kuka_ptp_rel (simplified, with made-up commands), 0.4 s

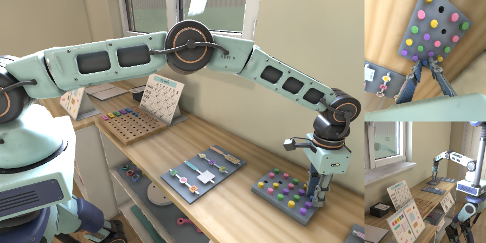R joints 11 77 -21 42 23 58 1, 706 -230 804, 10 -5 -99, 46 89 1, 24. Torso joints 380. Base. Camera 204 -481 1281, 33 82 -48, 92 -38 -2

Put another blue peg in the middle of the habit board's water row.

PTP_REL {A1 0.03, A2 0.09, A3 0.02, A4 -0.10, A5 0.01, A6 -0.01, A7 0.00}
